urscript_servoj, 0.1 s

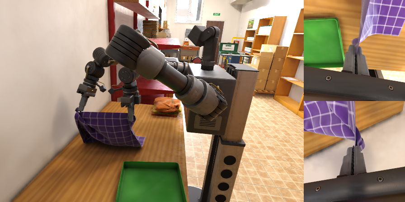R joints 106 -14 -99 42 -65 18 157, 665 131 1033, 26 37 -89, 1 92 39, 2. L joints 127 28 -107 130 -70 29 3, 393 181 1031, -5 1 -100, -15 -99 0, 2. Torso joints 677. Base. Camera 224 930 1414, 10 -93 -36, -99 -12 4
servoj([1.8539, -0.2498, -1.7196, 0.7262, -1.1403, 0.3176, 2.7450]) # right
rq_move(250) # right
servoj([2.2240, 0.4876, -1.8624, 2.2625, -1.2213, 0.5127, 0.0450]) # left
rq_move(251) # left
set_torso([0.677])
set_base([0.000, 0.000, 0.0000])

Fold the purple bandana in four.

servoj([1.9098, -0.2478, -1.7109, 0.7085, -1.1883, 0.3645, 2.7219]) # right
rq_move(255) # right
servoj([2.2791, 0.4956, -1.8166, 2.2374, -1.2283, 0.5983, 0.0410]) # left
rq_move(249) # left
set_base([0.000, 0.000, -0.0005])
